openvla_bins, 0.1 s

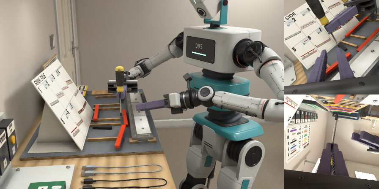R -86 4 1282, -1 28 -96, 100 -1 -2, 5. L -4 49 1237, -90 16 40, 42 10 90, 24. Base. Camera 531, -1 -96 -28

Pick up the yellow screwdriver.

128 128 128 128 128 128 0 119 127 136 148 123 130 49 128 128 128
